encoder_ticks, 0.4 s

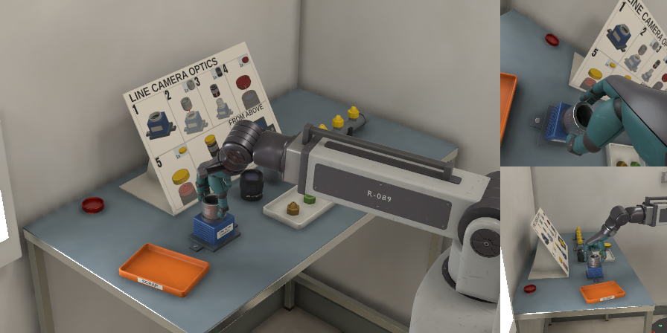R joints -4 93 17 -22 -63 39, 648 -8 91, 0 0 -100, 87 -50 0, 62, tips 15 9 122, 24 86 123, 6 86 123, -8 32 78, -18 32 70. Torso joints 618. Camera -174 1270 1079, 43 -75 -51, -87 -50 1
2004,3102,17,1795,1335,2490,62,15,9,122,24,86,123,6,86,123,-8,32,78,-18,32,70,618

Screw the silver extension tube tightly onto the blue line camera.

2047,3103,7,1943,1401,2218,63,15,8,122,24,86,123,6,86,123,-8,32,77,-18,32,71,618
